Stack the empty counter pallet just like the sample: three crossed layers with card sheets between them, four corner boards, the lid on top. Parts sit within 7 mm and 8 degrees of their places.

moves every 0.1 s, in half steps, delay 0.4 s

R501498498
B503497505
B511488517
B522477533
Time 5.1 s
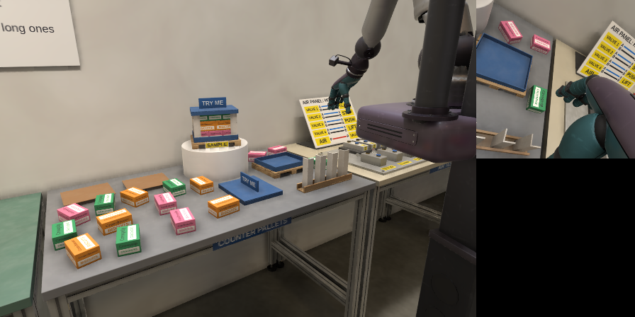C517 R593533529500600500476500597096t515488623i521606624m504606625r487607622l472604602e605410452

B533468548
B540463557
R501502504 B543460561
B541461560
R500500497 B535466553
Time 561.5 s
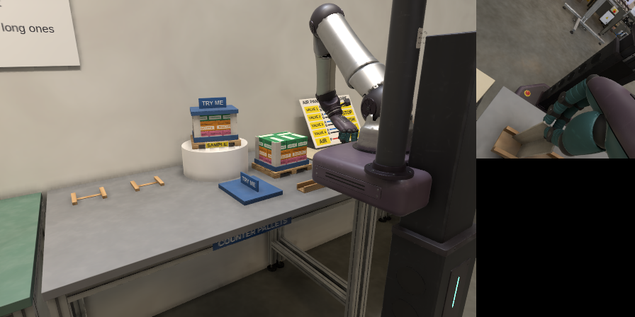C517 R606573537500600500551500414000t515540624i523555625m506553625r490540559l479540554e569462497

R494464510500466500500
R491466516500458500500r500502499
R487470523500454500500
R483476526501454498500e495482479
R480480529501454498500
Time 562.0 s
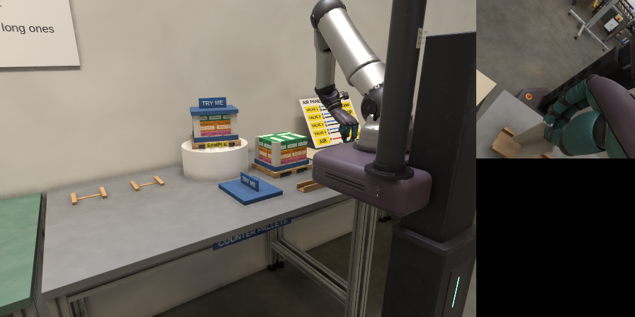C517 R606566538500600500560500420000t515540624i523555625m506553625r490542556l478542551e569458493

R479484530503452499500
R479486530502452501500
R479488530502452501500
R479492532502452501500
R479494532500452500500
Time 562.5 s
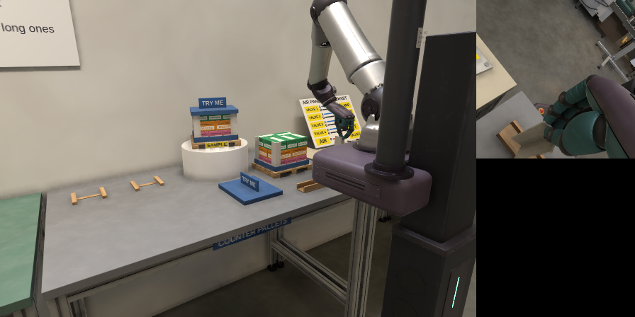C517 R603562543500600500582500443000t515540624i523555625m506553625r490543556l478542551e567454489

R479496532500452500500
R479496532503452499500
R479498532503452499500
R477500532502452501500
R477500532502452501500
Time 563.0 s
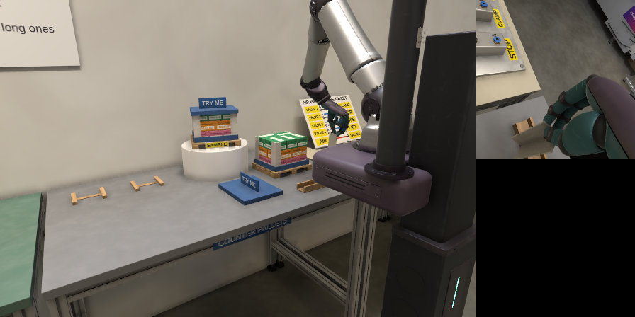C517 R598560550499600501596501473000t515540624i523555625m506553625r490543556l478542551e566452486

R477502532502452501500
R479500532502452501500
R479500530503454499500
R477500530503454499500
R477500532502452501500t500511496
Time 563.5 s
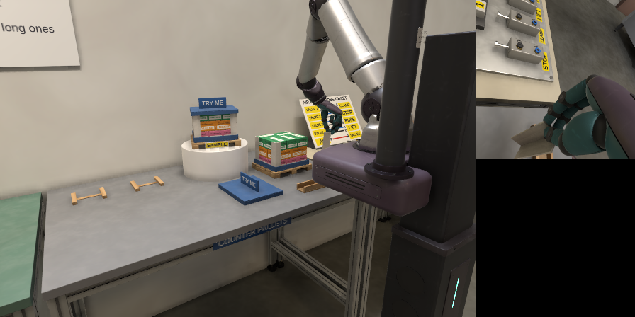C517 R593560558499600502600501510000t515540624i523555625m506553625r490543556l478542551e565451484

R476498533502452501500
R477498532500454500500
R477498530500460500500
R478498528502468501500
R476500527502478501500
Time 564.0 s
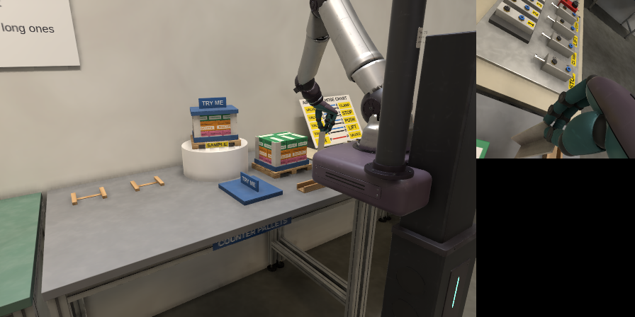C517 R589560564499600502592501539000t515540624i523555625m506553625r490543556l478542551e566450483

R476500523e504508512
R475502520
R476500516
R480502513
R482500512
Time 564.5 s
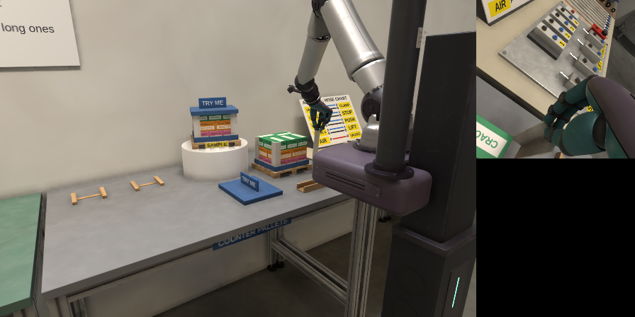C517 R584560570498600502582500557000t515540624i523555625m506553625r490543556l478542551e567451484

R488502508
hold
hold
hold
R501498498
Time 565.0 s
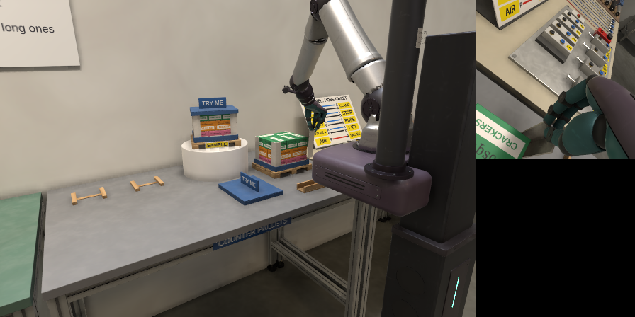C517 R580561573498600502582500558000t515540624i523555625m506553625r490543556l478542551e566452486

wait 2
R499500497501498503500
R499502497504496506500
R497504497505496509500
R496504499505496509500
R496502500
R496504500
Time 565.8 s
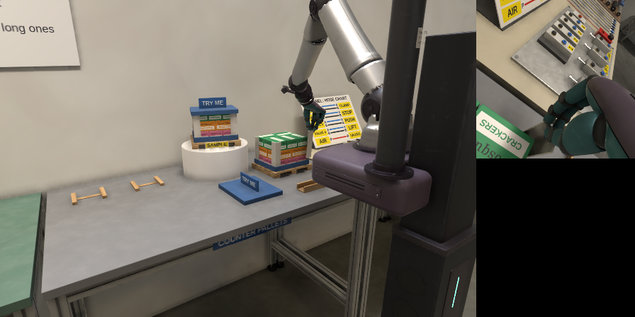C517 R579561573496600503581501559000t515540624i523555625m506553625r490543556l478542551e566452486

R493502502
R493502502
R493502502
R493502502
hold
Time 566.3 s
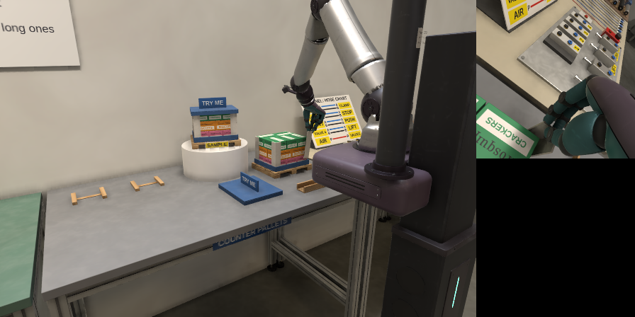C517 R578562574493600505580502560000t515540624i523555625m506553625r490543556l478542551e567452485

hold
hold
hold
R501502498
R501506498
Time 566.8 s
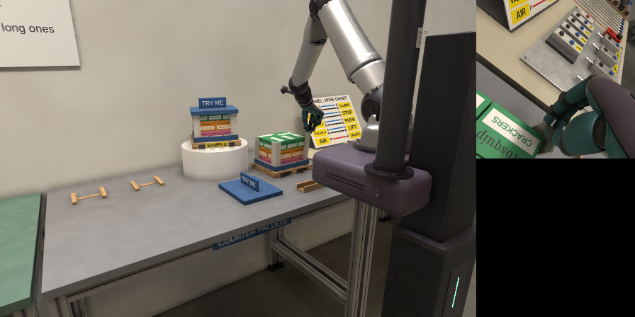C517 R576563574493600505580502560000t515540624i523555625m506553625r490543556l478542551e566453486

R501508498
R503508499
R503506499
R503506499
R501506498
R501506498
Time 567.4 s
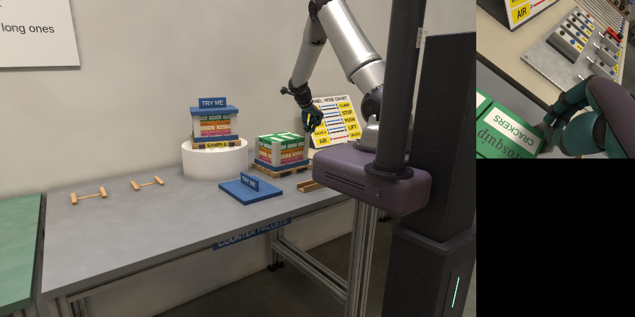C517 R576564574493600505580502560000t515540624i523555625m506553625r490543556l478542551e565453486

hold
hold
hold
Rt500509497i500496499m500495498
Rt500503499i500499499m500498499
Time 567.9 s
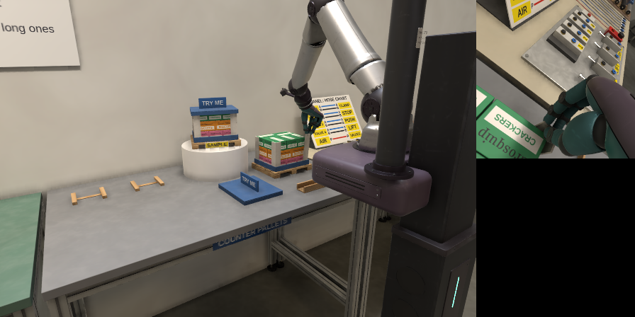C517 R576565574493600505580502560000t515540624i524555625m506553625r490543556l478542551e565454487

Rt500499500i500501500m500501500
Rt500497500i500503500m500503500
Rt500495500i500505500m500505500
Rt500493500i500506500m500507500r500498504l500499504
Rt500496500i500503500m500505500l500499503
Rr500498507l501498506
Rr500500504l500499503
Rr500500504l500500503
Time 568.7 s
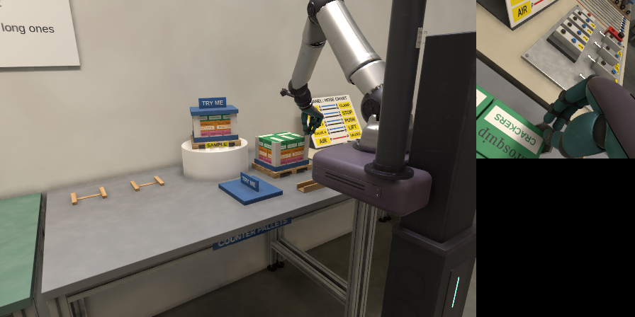C517 R576565574493600505580502560007t515536625i524559625m506557625r490543556l478542551e565454487

Rl500500502
Rr500500502
hold
Rr500499501l501500501
Rr500499501
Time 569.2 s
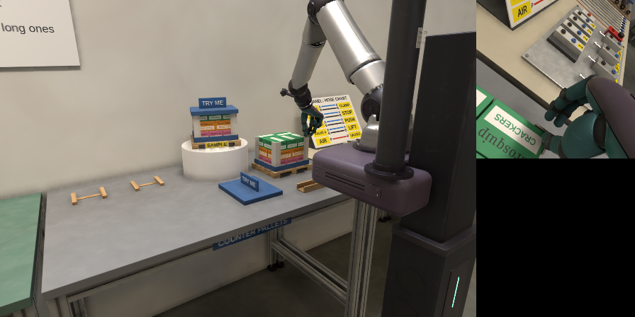C517 R576565574493600505580503560013t515533625i524561625m506561626r490541564l478540558e565454487

R503496499t500493500i500507500m500507500
R503490499
R503480499t500494500
R503470499m500502500
R493466491
R475464475
R454468458500502500500
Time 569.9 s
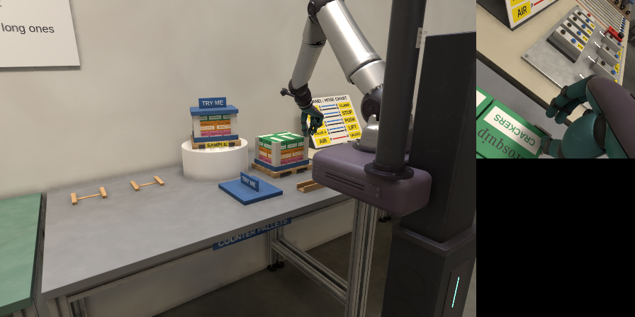C517 R576564574493600505580502560026t515526625i524567625m506568626r490540566l479539559e565453487

R435476442499504497500
R422486430
R414496425497504497500
R415502421497504497500e472492463
R415506421497506497500
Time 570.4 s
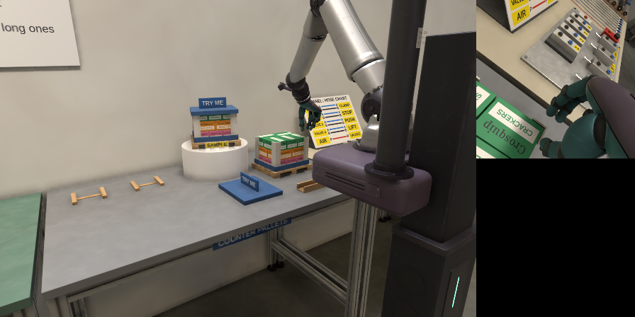C517 R570558569494600505581502559028t515526625i524568625m506568626r490540566l479539559e564449480

R417506422497506497500
R414504423497506497500
R414504423497506497500
R414504423497506497500
R416508424497506497500
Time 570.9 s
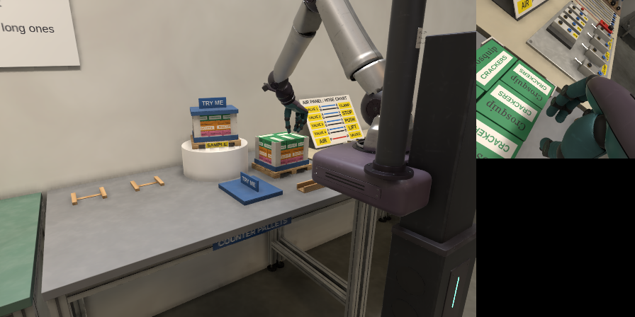C517 R553558554496600504583501556028t515526625i524568625m506568626r490540566l479539559e558448472

R417514422
R419522423496504499500
R422534426496504499500e458522492
R426544432496504499500
R427554434
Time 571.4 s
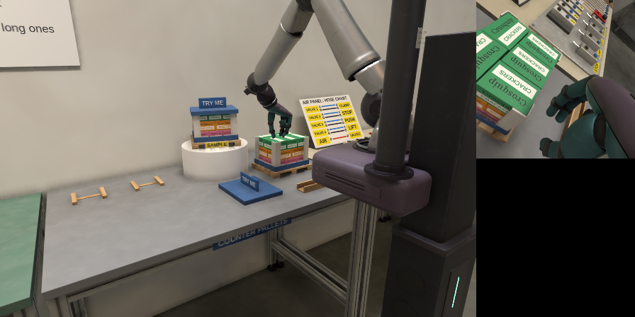C517 R535559539499600502585500553028t515526625i524568625m506568626r490540566l479539559e551449466

R430558438498502499500
R436560440
R444558446
R452554453
R461550463
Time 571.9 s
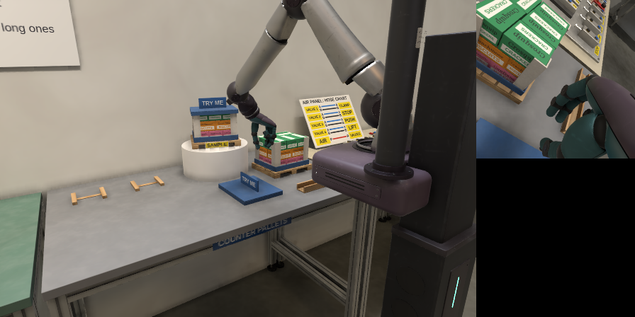C517 R519568525500600500586500551028t515526625i524568625m506568625r490540566l479539559e541454465

R472544474
R485540483
R495538491
R501532496
R503528499
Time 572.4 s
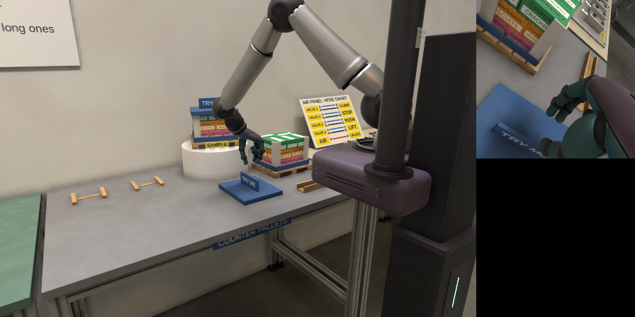C517 R509579517500600500586500551028t515526625i524568625m506568625r490540566l479539559e532462464

R503518499e494512509
hold
hold
hold
hold
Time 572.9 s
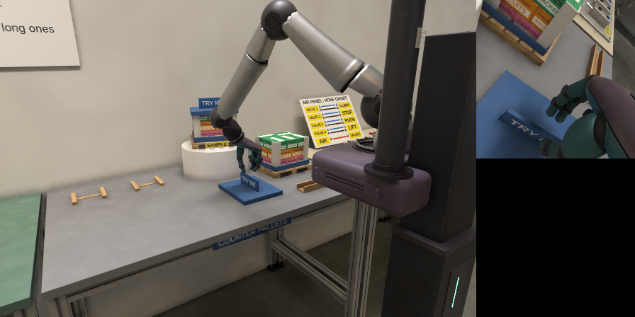C517 R508586516500600500586500551028t515526625i524568625m506568626r490540566l479539559e529466464

hold
hold
R504498500
hold
hold
R504498501
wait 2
R503504499
R503510499
R503518497
R503524497
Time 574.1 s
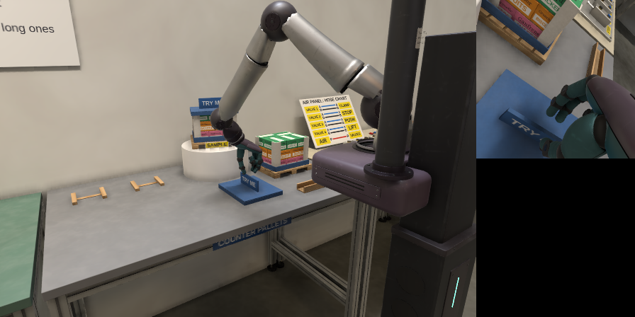C517 R508586516500600500586500551028t515526625i524568625m506568626r490540566l479539559e529466465

R505528498
R504530500
R504530500
R504528500
R503524499
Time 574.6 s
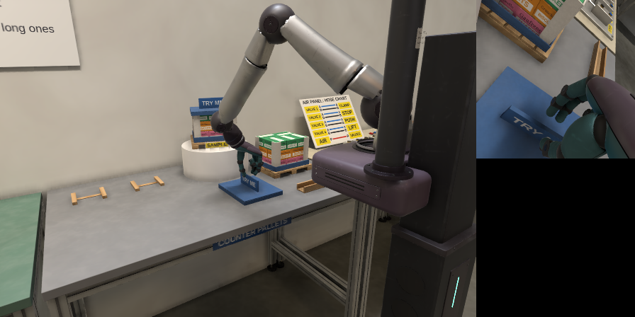C517 R508591515500600500586500551028t515526625i524568625m506568626r490540566l479539559e527468466

R503518499
hold
R503504499
hold
hold
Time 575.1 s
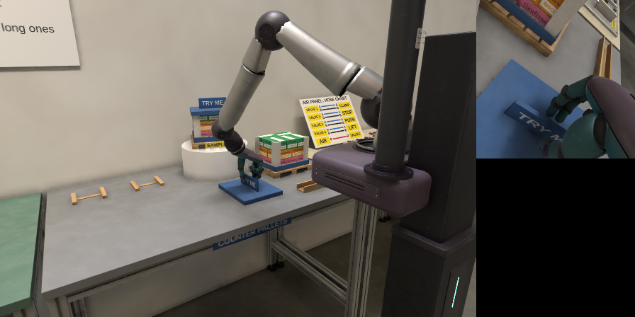C517 R508596516500600500586500551028t515526625i524568625m506568626r490540566l479539559e525472466

Rt500506500i500496500m500495500
hold
Rt500506500i500496500m500494500
Rt500505500i500496500m500494500
Rt500505500i500496500m500494500
Rt500505500i500496500m500494500
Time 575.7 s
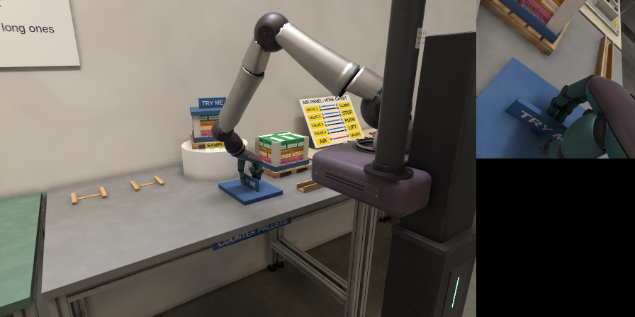C517 R508596515500600500586500551020t515530625i524565625m506564626r490540566l479539559e525472467

Rt500505500i500495500m500494500
Rt500505500i500495500m500494500
Rt500501499i500495500m500499499
Rt500500499i500495500
Ri500495500
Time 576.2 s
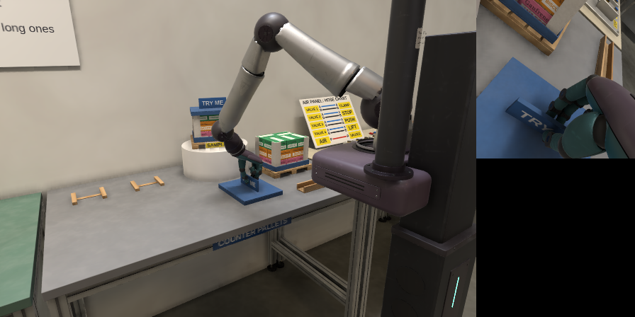C517 R508596515500600500586500551006t515537625i524559625m506556626r490540566l479539559e525472467

Rt501512497i499497499m499494498r500500499
Rt502522493i498493497m499490496r500500497l500500497
Rt503529488i497490494m499487494
Rt503527488i497489494r500500497
Ri497488495m499486493r500500497l501500498
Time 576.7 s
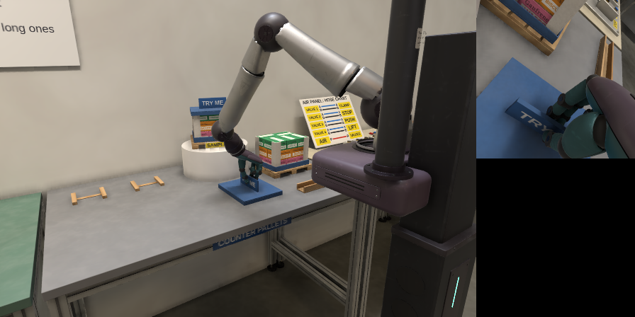C517 R508596515500600500586500551003t515536625i524554626m506554625r490540566l479539559e525472467

Rt503525489l501501498
Rr500500497l500501498
hold
Rr500501497l500500498
hold
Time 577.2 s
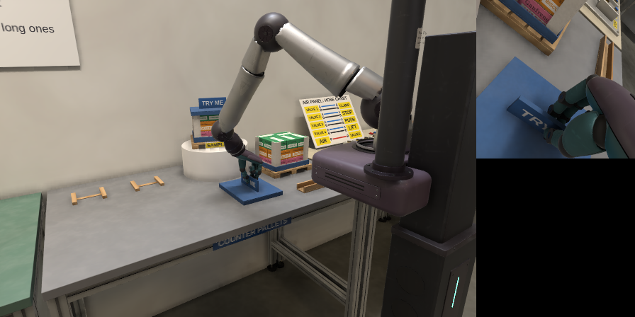C517 R508596515500600500586500551000t515539624i523555625m506554625r490540561l479540555e525472467

Ri498487494r500501498l500501498
hold
R503496499
R502490501i496488495r499501499l500501499
R503482499
R504474500
R504466500
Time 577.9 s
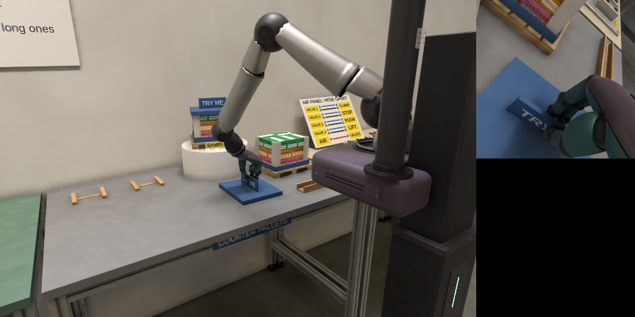C517 R508596515500600500586500551000t515539624i525554625m505554625r490541557l478541552e525472467

R504458500
R504448500
R507436498e531460493
R510440497
R507460498
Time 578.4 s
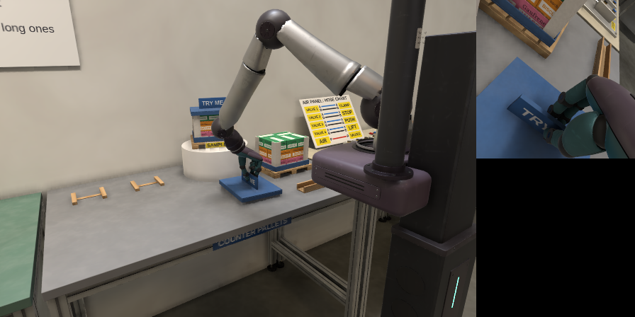C517 R509592516500600500586500551000t515539624i524555625m505554625r490542556l478542551e527469465

hold
R503494499
Rt501525489m500486492r500501500
hold
hold
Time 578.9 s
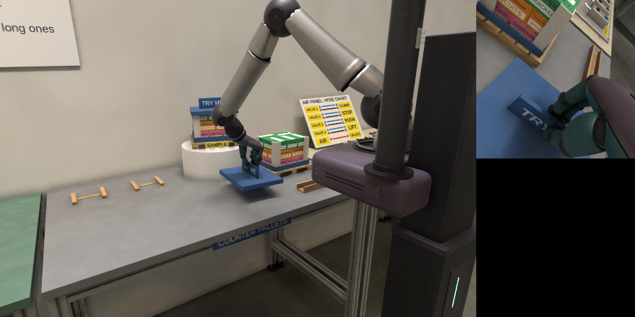C517 R510582515500600500586500551000t515539624i524555625m505554625r490542556l478542551e532462464

hold
R503492499502496501500
R504486500502494501500
R504476500500488500500
R506468500500484500500
R509456499500478500500
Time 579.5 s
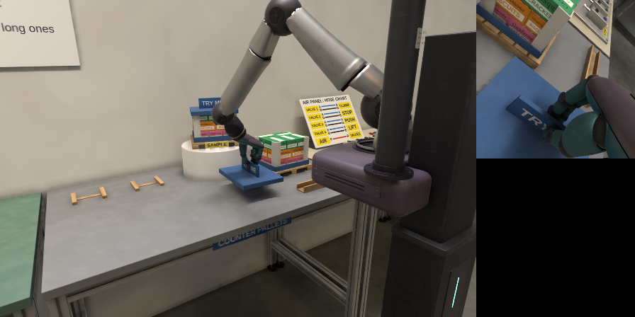C517 R510582515500600500586500551000t516539624i524554625m509553625r490543556l478542551e532462464

R510444497501472498500
R512430498501466498500
R513420499501458498500
R516412498500454500500
R516410498500454500500
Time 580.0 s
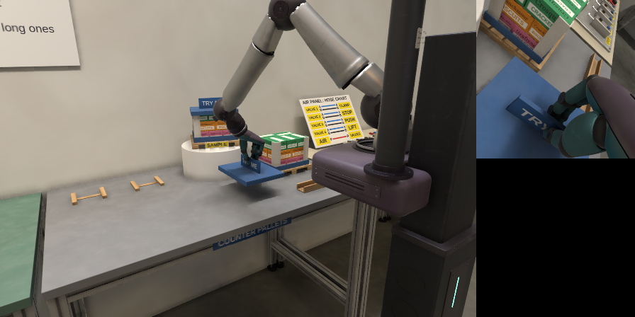C517 R510576515500600500581500559000t516539624i524554625m509553625r490543556l478542551e536457461

R524416510500454500500
R533428526501454498500
R546444546501454498500
R554458560501454498500t501525489i498489495m496485491
R556472565501452498500
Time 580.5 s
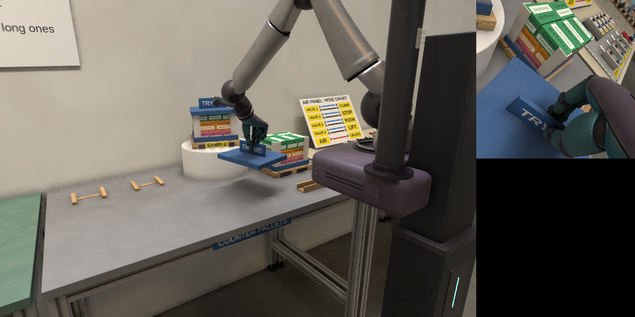C517 R513558515500600501557499582000t516539624i524554625m509553625r490543556l478542551e550445454

R558480566502452501500
R560488567502452501500
R563490568502454501500
R563492570501454498500
R562492572501454498500
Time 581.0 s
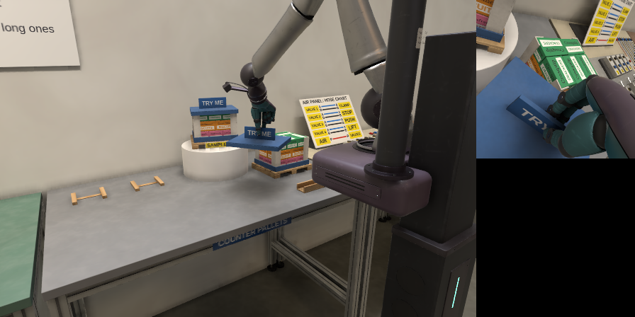C517 R521551525502600501531499595000t515539624i525554625m506553625r490543556l478542551e563439453

R557492572500452500500
R557494572502452501500
R556494570502454501500
R555494567503456499500
R553494568503456499500
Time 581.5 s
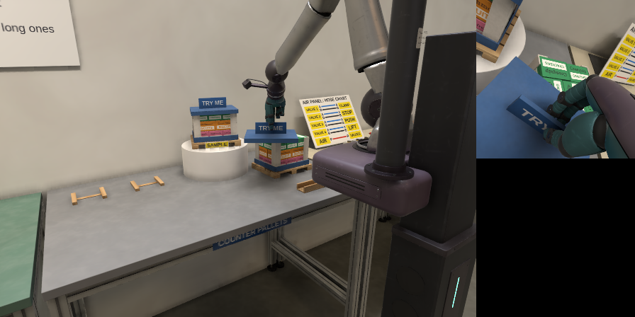C517 R533549539502600501499499600000t515539624i525554625m506553625r490543556l478542551e572437457

R546496574502456501500e605524578
R538498582502456501500
R528498586502460501500e600546589
R517500587502470501500
R509500581
